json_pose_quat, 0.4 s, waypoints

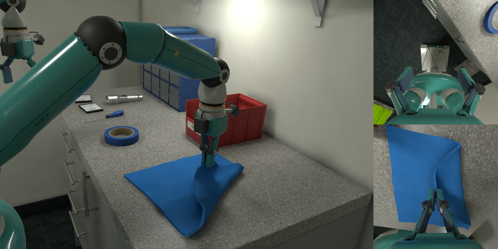R 423 -570 55, 0 0 -100, -46 -89 0, 3. L 439 -3 192, 0 0 -100, 0 -100 0, 96. Camera -321 -706 454, 90 24 -37, 27 -96 4
{"right": {"position": [0.423, -0.570, 0.055], "rotation": [0.001, 0.971, -0.239, -0.001], "gripper": 0.003}, "left": {"position": [0.439, -0.003, 0.192], "rotation": [0.000, 1.000, 0.000, 0.000], "gripper": 0.096}}

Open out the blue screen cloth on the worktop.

{"right": {"position": [0.410, -0.633, 0.097], "rotation": [0.035, 0.990, -0.133, 0.020], "gripper": 0.000}}
